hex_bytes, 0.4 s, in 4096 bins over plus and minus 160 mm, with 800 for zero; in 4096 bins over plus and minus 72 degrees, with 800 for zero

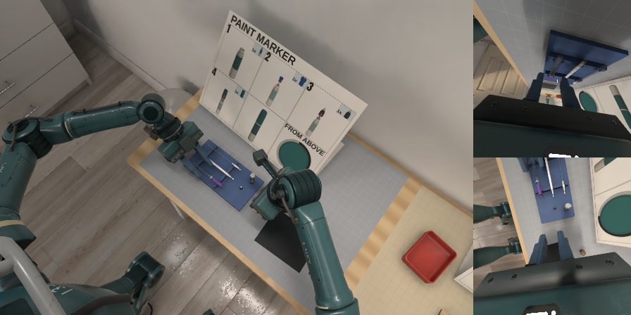R 57 769 238, -26 94 22, 64 0 76, 22. L -96 848 345, 54 71 -45, 64 0 77, 33. Base. Camera 898, 0 91 40, 100 0 0

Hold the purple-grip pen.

800800800800800800CDB8998048DF7FF7FB801BDD800800800
